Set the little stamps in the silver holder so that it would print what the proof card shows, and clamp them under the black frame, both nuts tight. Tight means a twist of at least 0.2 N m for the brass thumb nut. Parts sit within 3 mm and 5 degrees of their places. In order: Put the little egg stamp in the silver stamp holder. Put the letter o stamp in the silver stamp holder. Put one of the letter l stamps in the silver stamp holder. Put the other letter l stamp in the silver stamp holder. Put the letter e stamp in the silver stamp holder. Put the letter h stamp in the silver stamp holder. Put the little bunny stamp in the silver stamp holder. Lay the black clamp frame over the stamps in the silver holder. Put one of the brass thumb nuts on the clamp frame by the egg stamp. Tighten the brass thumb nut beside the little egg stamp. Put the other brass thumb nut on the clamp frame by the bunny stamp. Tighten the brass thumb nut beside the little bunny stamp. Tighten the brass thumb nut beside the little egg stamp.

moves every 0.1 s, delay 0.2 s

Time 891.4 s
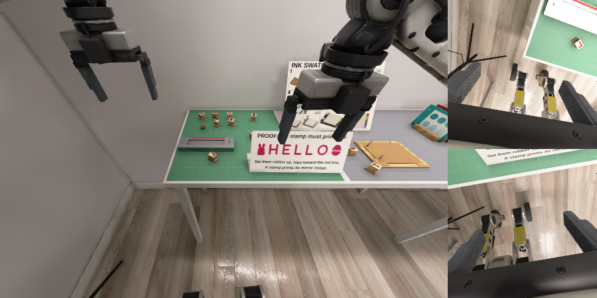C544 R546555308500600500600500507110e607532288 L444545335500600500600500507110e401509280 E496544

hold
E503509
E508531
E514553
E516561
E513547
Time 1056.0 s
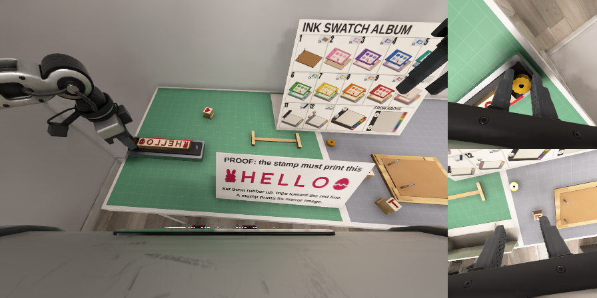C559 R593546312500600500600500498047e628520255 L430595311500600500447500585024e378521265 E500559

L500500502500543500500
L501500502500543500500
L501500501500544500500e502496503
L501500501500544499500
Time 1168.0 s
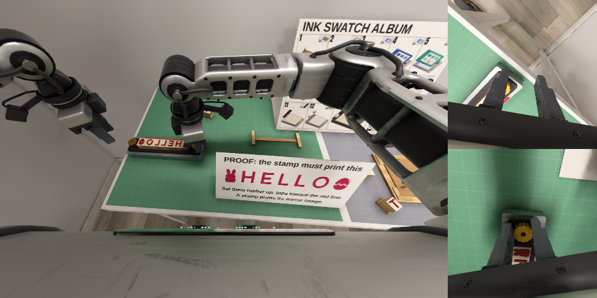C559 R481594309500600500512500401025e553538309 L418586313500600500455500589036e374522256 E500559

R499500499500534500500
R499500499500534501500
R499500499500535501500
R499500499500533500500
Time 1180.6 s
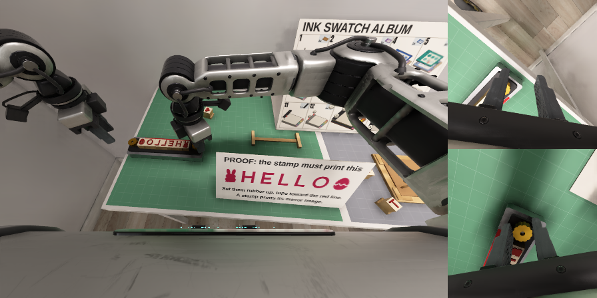C559 R481594309500600500556500417028e553536309 L418586313500600500455500589036e374522256 E500559

R500500500500500500496
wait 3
R500500499500515500500
R500500499500529500500
R500500498500534500500
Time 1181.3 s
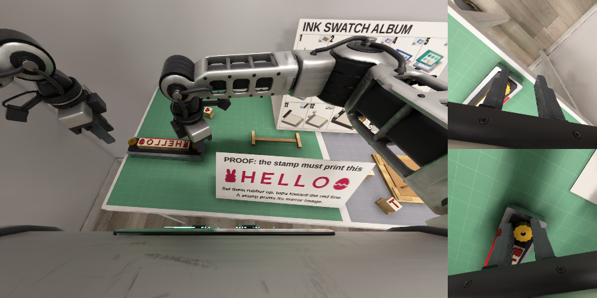C559 R481594309500600500554500416024e553536309 L418586313500600500455500589036e374522256 E500559

R500500498500535500500
R500500498500535500500
R500500498500535500500
R500500498500534500500
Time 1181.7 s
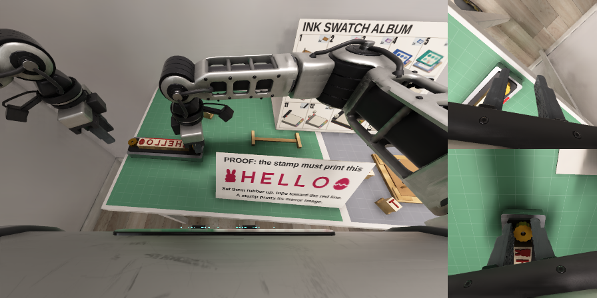C559 R481594309500600500506500400024e553538309 L418586313500600500455500589036e374522256 E500559

R500501498500534500500
R499501499500535500500
R499501499500533500500
R499501499500520500500
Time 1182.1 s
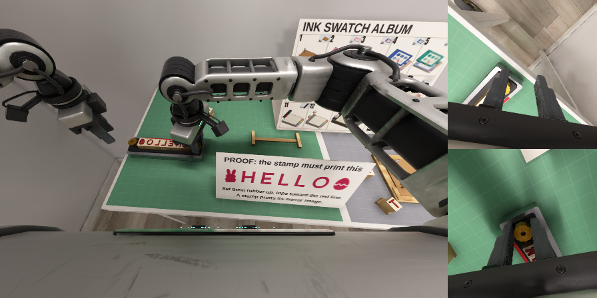C559 R481594308500600500456500410024e553540308 L418586313500600500455500589036e374522256 E500559

R500500500500507500500
hold
hold
R500500500500500500515
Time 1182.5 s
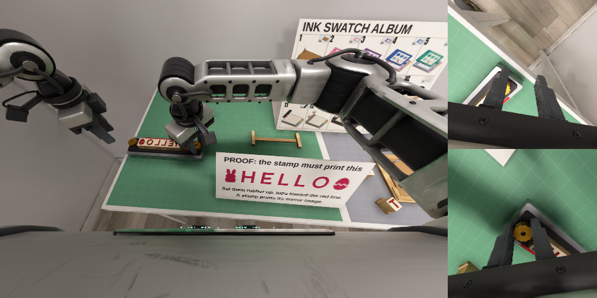C559 R481594308500600500435500424024e553540308 L418586313500600500455500589036e374522256 E500559

R500500500500500500510
hold
hold
R500500500500492500500
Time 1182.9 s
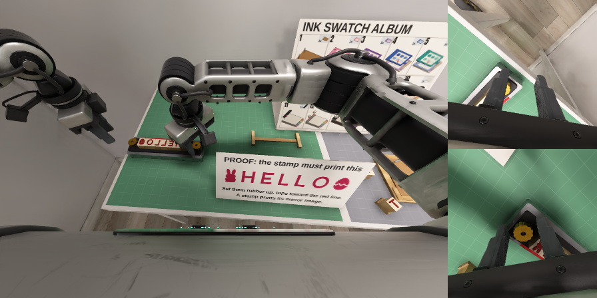C559 R481594308500600500435500424034e553540308 L418586313500600500455500589036e374522256 E500559

R500501501500479500500
R500500501500469500500
R501500502500466500500
R501500502500465500500
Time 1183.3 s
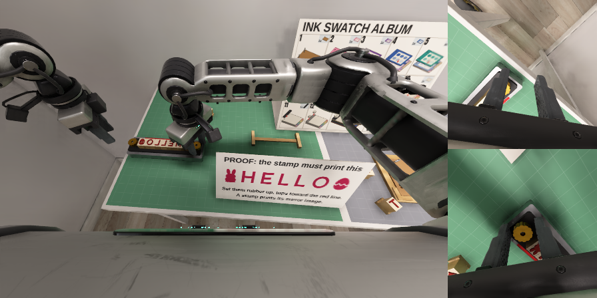C559 R481594308500600500458500409034e553539308 L418586313500600500455500589036e374522256 E500559

R501500502500465500500
R500500501500466500500
R500500501500466500500e500500500
R499500502500465500500
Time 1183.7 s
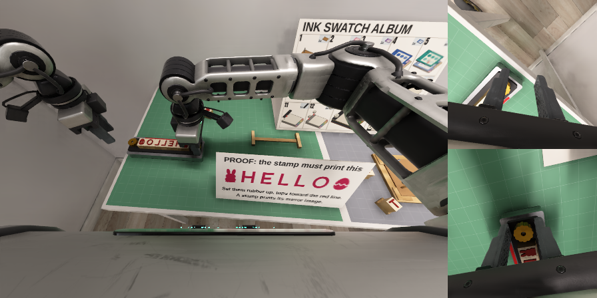C559 R481594309500600500508500400034e553537309 L418586313500600500455500589036e374522256 E500559

R499500502500465500500
R500500501500473500500
R500500500500487500500
hold
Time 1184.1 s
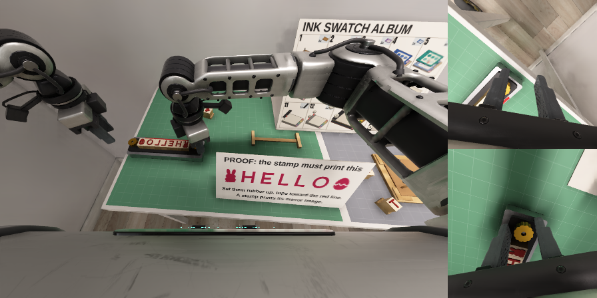C559 R481594309500600500553500415034e553536309 L418586313500600500455500589036e374522256 E500559

hold
R500500500500500500496
hold
R500500500500500500496
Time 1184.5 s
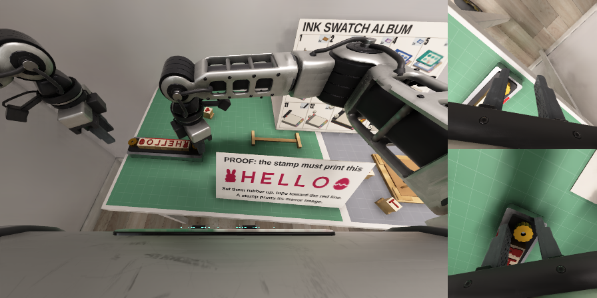C559 R481594309500600500556500417030e553536309 L418586313500600500455500589036e374522256 E500559

hold
R500500500500500500496
hold
hold
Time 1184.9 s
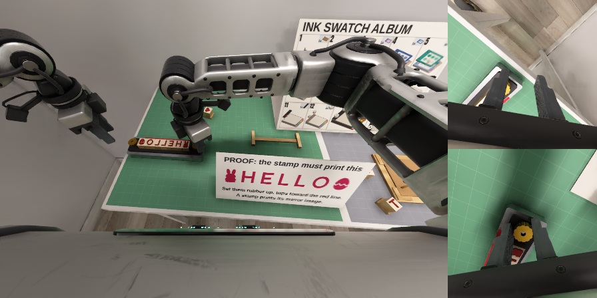C559 R481594309500600500556500417025e553536309 L418586313500600500455500589036e374522256 E500559

R500500500500500500496
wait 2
R501500499500515500500
R501500499500529500500
R501500499500534500500
R500500499500535500500
R500500499500535500500
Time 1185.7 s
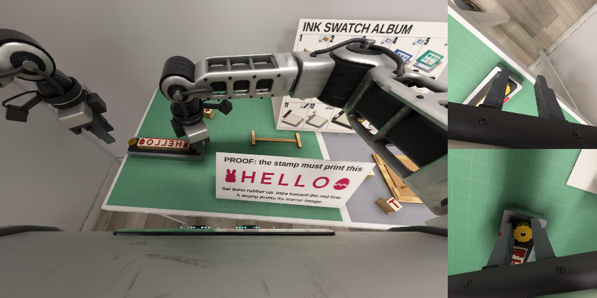C559 R481594309500600500531500405025e553537309 L418586313500600500455500589036e374522256 E500559

R500500499500535500500
R500500499500535500500
R500500499500533500500
R500500499500525500500
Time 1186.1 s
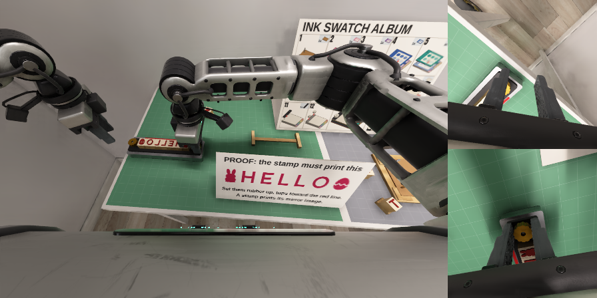C559 R481594309500600500480500402025e553539308 L418586313500600500455500589036e374522256 E500559

R500500500500517500500
R500500500500512500500
R500500500500511500500
R500500500500512500500
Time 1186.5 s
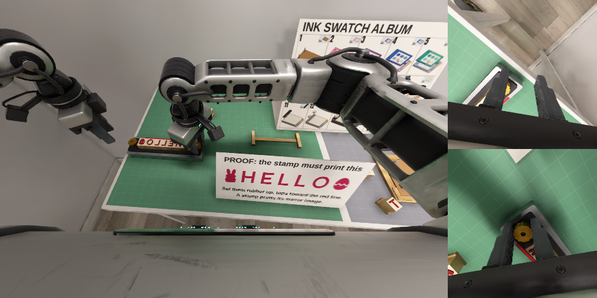C559 R481594308500600500449500414025e553540308 L418586313500600500455500589036e374522256 E500559

R500500500500511500500
R500500500500507500500
hold
hold
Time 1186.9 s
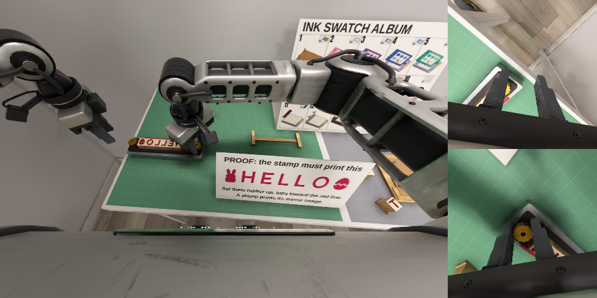C559 R481594308500600500436500423025e553541308 L418586313500600500455500589036e374522256 E500559

R500500500500500500515
R500500500500500500509
hold
hold
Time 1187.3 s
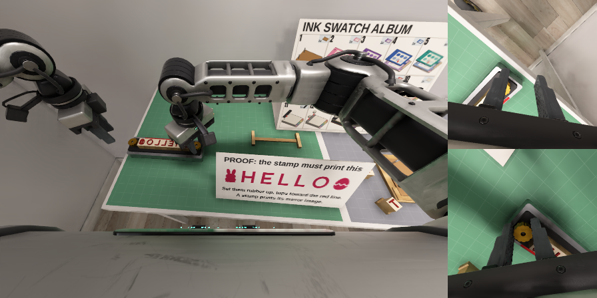C559 R481594308500600500435500424039e553541308 L418586313500600500455500589036e374522256 E500559

R500500500500497500500
R500500501500485500500
R500500501500473500500
R501500501500467500500
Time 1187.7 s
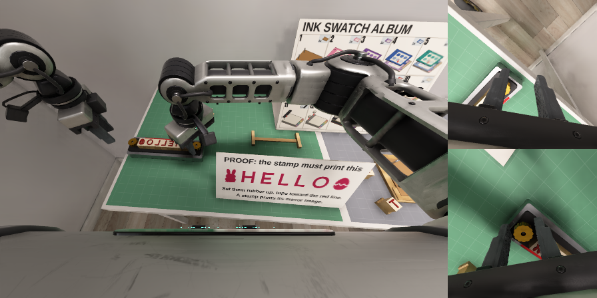C559 R481594308500600500438500421034e553540308 L418586313500600500455500589036e374522256 E500559

R501500502500465500500
R500499502500465500500
R500499501500466500500
R500500501500466500500
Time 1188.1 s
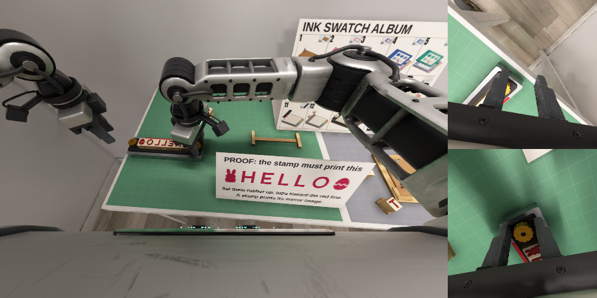C559 R481594309500600500483500402034e553538309 L418586313500600500455500589036e374522256 E500559

R500500501500465500500
R499500502500465500500
R499500502500468500500
R500500501499480500500
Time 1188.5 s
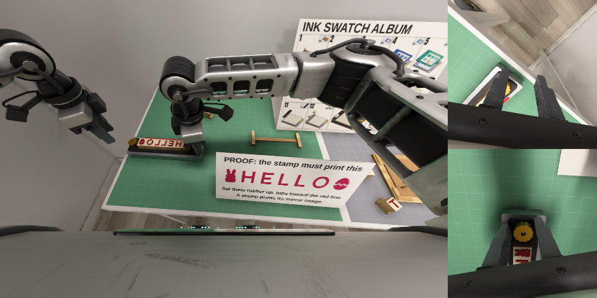C559 R481594309500600500534500406034e553536309 L418586313500600500455500589036e374522256 E500559

hold
R500500500500499500500
hold
R500500499500500500496
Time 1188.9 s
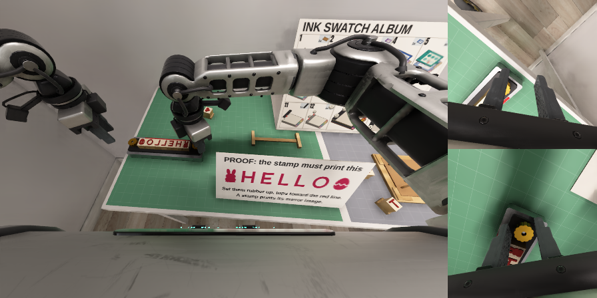C559 R481594310500600500555500417034e553536309 L418586313500600500455500589036e374522256 E500559

hold
R500500500500500500496
R500500500500500500496
R500500500500500500496
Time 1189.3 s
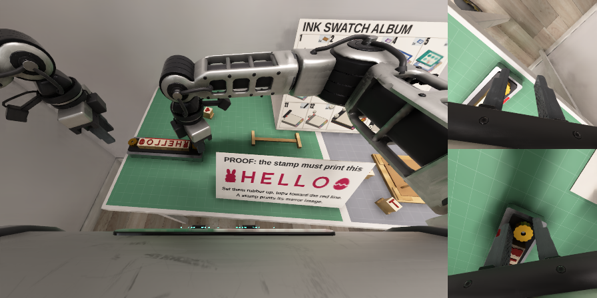C559 R481594309500600500556500417028e553536309 L418586313500600500455500589036e374522256 E500559

R500500500500500500496
hold
R500500500500500500496
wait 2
R500500500500515500500
R501500499500529500500
R501500499500534500500
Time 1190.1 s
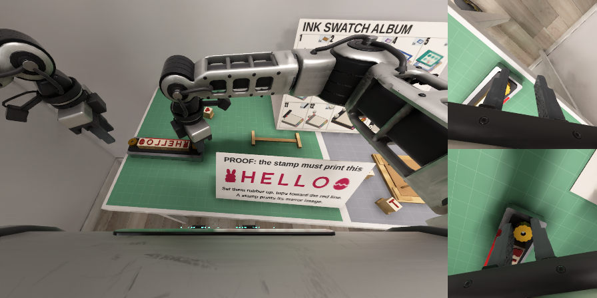C559 R481594309500600500554500416025e553536309 L418586313500600500455500589036e374522256 E500559

R500500499500533500500
R500500499500525500500e500506499
R500500499500517500500
R500500500500513500500
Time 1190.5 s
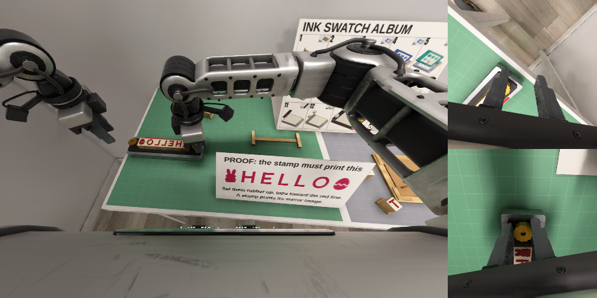C559 R481594309500600500509500400025e553538309 L418586313500600500455500589036e374522256 E500559

R500500500500512500500
R500500500500511500500
R500500500500511500500
R500500500500511500500
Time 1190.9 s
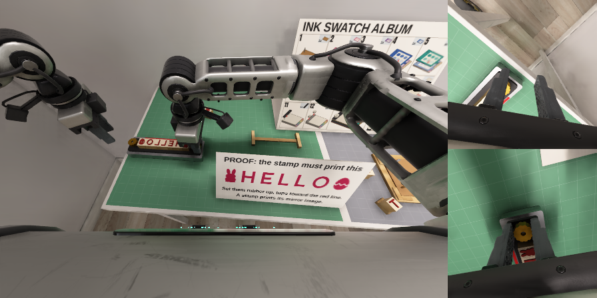C559 R481594309500600500489500401025e553539309 L418586313500600500455500589036e374522256 E500559

R499500500500512500500
R499500500500512500500
R499500500500511500500
R499500500500511500500
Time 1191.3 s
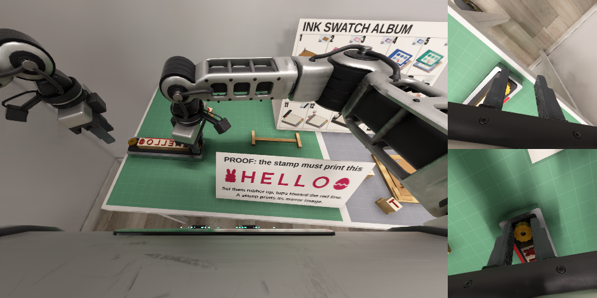C559 R481594308500600500472500404025e553539308 L418586313500600500455500589036e374522256 E500559

R499500500500513500500
R499500499500521500500
R499500499501528500500
R499500499501520500500
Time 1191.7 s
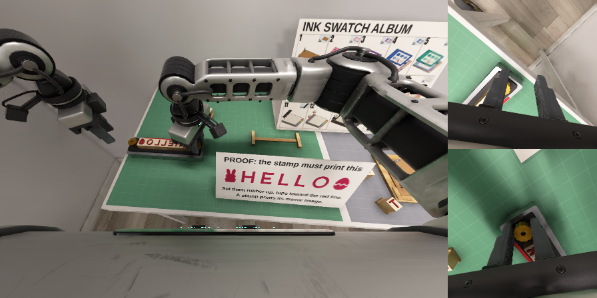C559 R481594308500600500454500411025e553540308 L418586313500600500455500589036e374522256 E500559

hold
hold
hold
R500500500500500500515
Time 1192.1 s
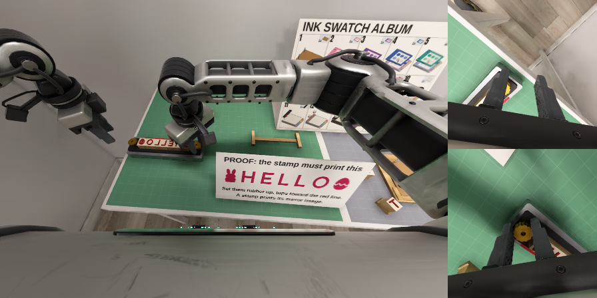C559 R481594308500600500435500424025e553540308 L418586313500600500455500589036e374522256 E500559

R500500500500500500510
hold
hold
R500500500500492500500
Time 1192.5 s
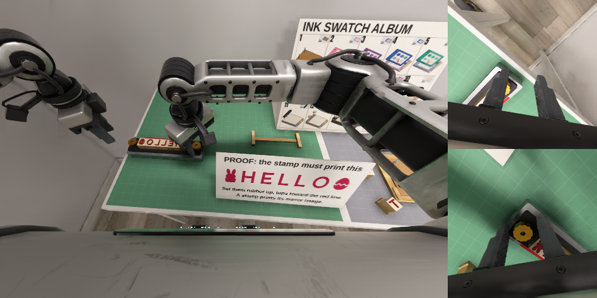C559 R481594308500600500435500424034e553540308 L418586313500600500455500589036e374522256 E500559

R501500501500478500500
R501500501500469500500
R501500501500466500500
R500500501500465500500
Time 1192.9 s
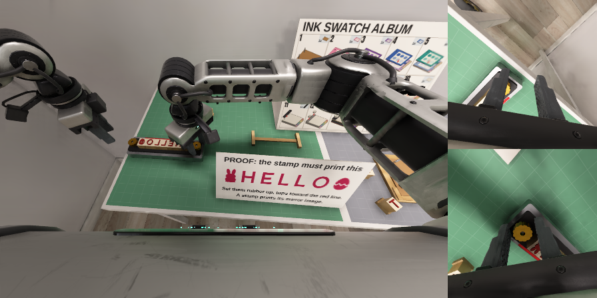C559 R481594308500600500452500412035e553539308 L418586313500600500455500589036e374522256 E500559

R500500502500465500500
R500500501500466500500
R500500501500466500500
R499500501500465500500
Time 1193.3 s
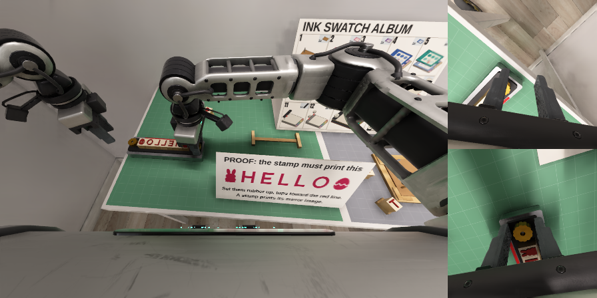C559 R481594309500600500502500400035e553537309 L418586313500600500455500589036e374522256 E500559

R499500502500465500500
R500500501500473500500
hold
R500500500500497500500
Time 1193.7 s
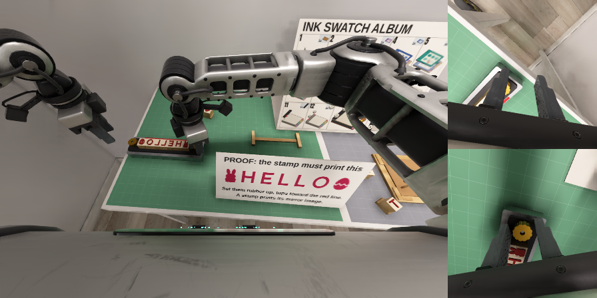C559 R481594309500600500550501414035e553536309 L418586313500600500455500589036e374522256 E500559

hold
R500500500500500500496
hold
R500500500500500500496
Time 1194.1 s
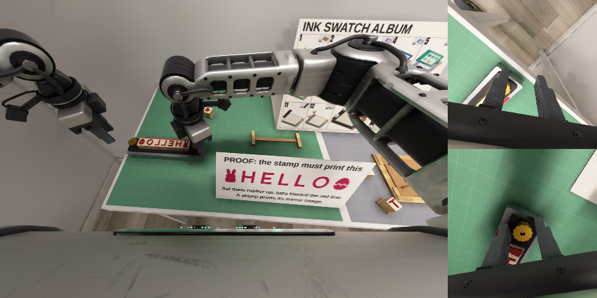C559 R481594309500600500556501417035e553536309 L418586313500600500455500589036e374522256 E500559

R500500500500500500496
R500500500500500500496
R500500500500500500496
hold
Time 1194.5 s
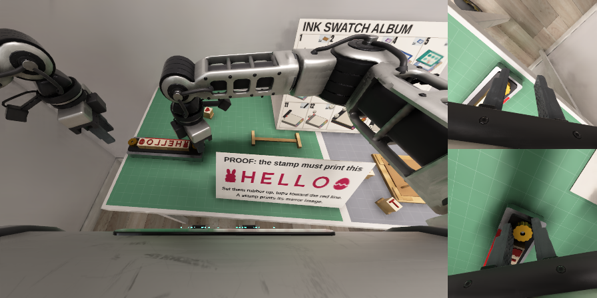C559 R481594309500600501556501417025e553536309 L418586313500600500455500589036e374522256 E500559

R500500500499500500496
hold
hold
R500500499500511499500
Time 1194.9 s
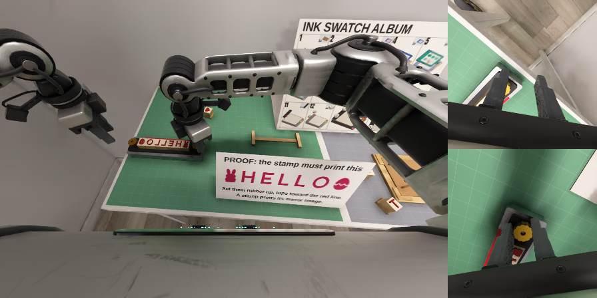C559 R481594309500600500556500417025e553536309 L418586313500600500455500589036e374522256 E500559

R500500499500521499500
R500500499500524500500
R501500499500525500500
R501500499500525500500
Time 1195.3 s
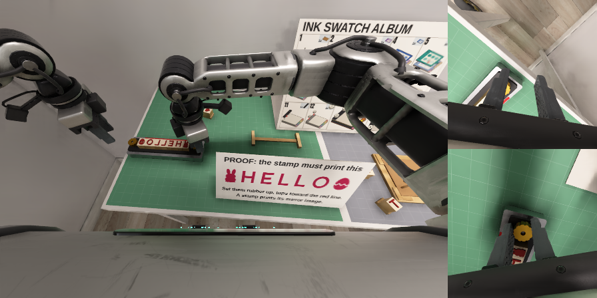C559 R481594309500600500534500406025e553536309 L418586313500600500455500589036e374522256 E500559

R501500499500524500500
R500500499500518500500
R500500499500511500500
R500500500500508500500e500505499
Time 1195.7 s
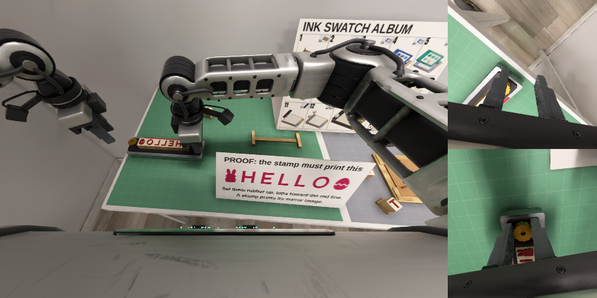C559 R481594309500600500502500400025e553537309 L418586313500600500455500589036e374522256 E500559

R500500500500508500506
R500500500500509500500
R500500500500508500500
R500500500500508500500
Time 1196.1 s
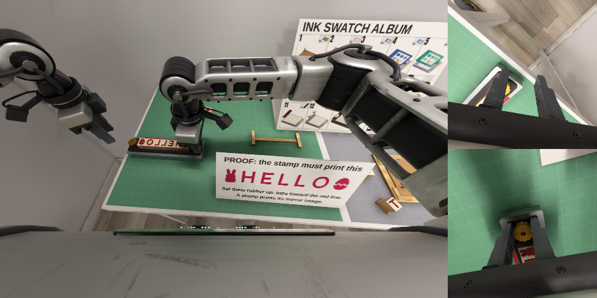C559 R481594309500600500489500401024e553539308 L418586313500600500455500589036e374522256 E500559

R500500500500508500500
R500500499500508500500
R500500499500508500500
R500500499500509500500
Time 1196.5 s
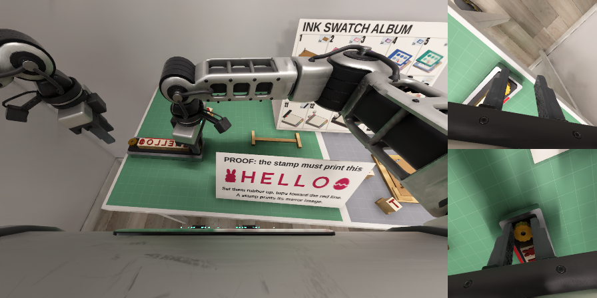C559 R481594308500600500477500403024e553539308 L418586313500600500455500589036e374522256 E500559

R500500499500510500500
R500500499500515500500
R500500499500521500500
R500500499500524500500
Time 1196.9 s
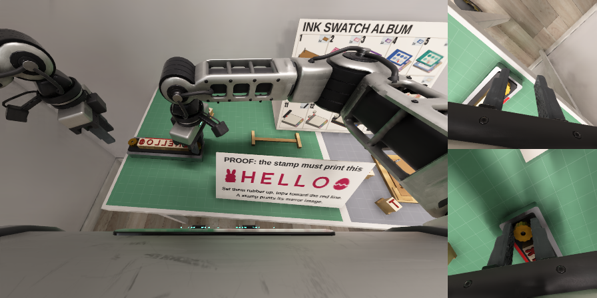C559 R481594308500600500461500408024e553540308 L418586313500600500455500589036e374522256 E500559

R500500499500523500500
R500500499500514500500
R500500500500505500500
hold
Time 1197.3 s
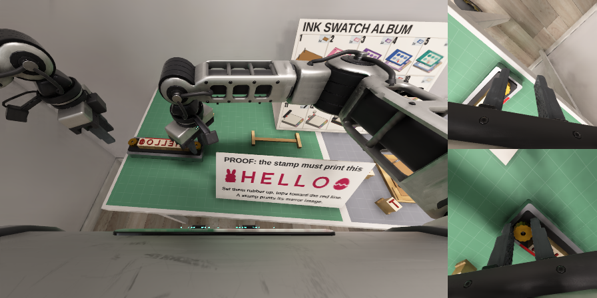C559 R481594308500600500436500423024e553541308 L418586313500600500455500589036e374522256 E500559

hold
R500500500500500500515
R500500500500500500510
hold
hold
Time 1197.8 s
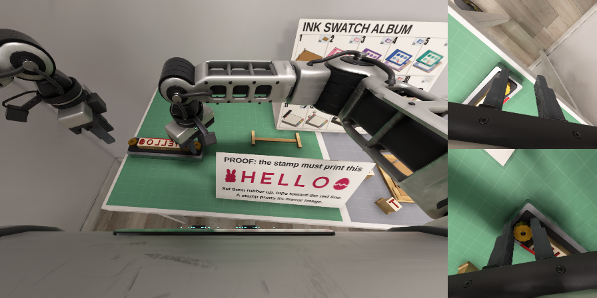C559 R481594308500600500435500424037e553541308 L418586313500600500455500589036e374522256 E500559

R500500500500492500500
R500500501500479500500
R501500502500469500500
R501500502500466500500
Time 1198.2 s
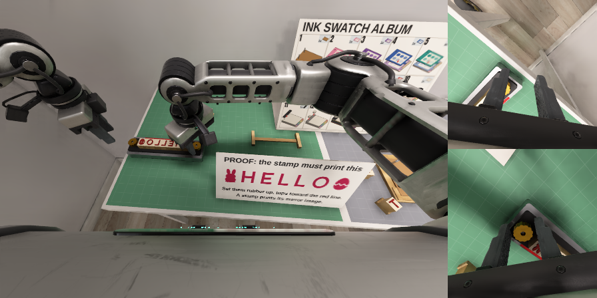C559 R481594308500600500442500418034e553540308 L418586313500600500455500589036e374522256 E500559

R501500501500465500500
R500500501500465500500
R500500501500466500500
R500501501500466500500
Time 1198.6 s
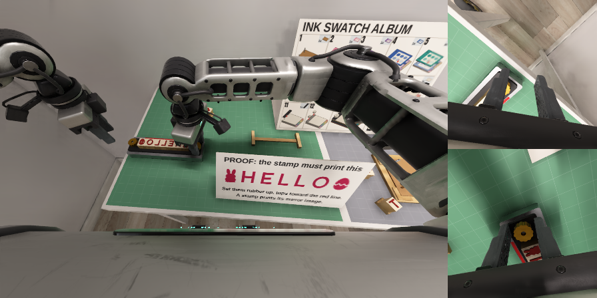C559 R481594309500600500489500401034e553538309 L418586313500600500455500589036e374522256 E500559

R499501501500465500500
R499500502500465500500
R499500502500473500500
R500500501500487500500
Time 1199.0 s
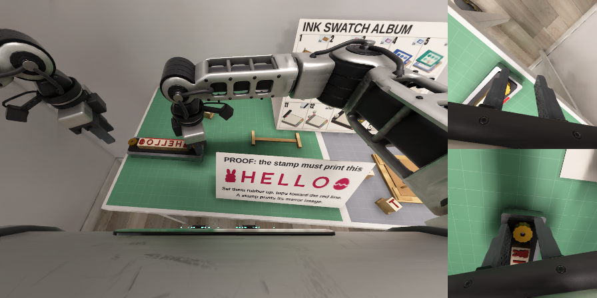C559 R481594309500600500540500408034e553536309 L418586313500600500455500589036e374522256 E500559

hold
hold
R500500500500500500496
hold
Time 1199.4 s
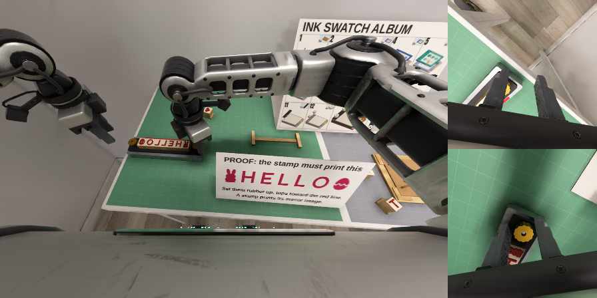C559 R481594309500600500556500417034e553536309 L418586313500600500455500589036e374522256 E500559

R500500500500500500496
hold
R500500499500500500496
hold
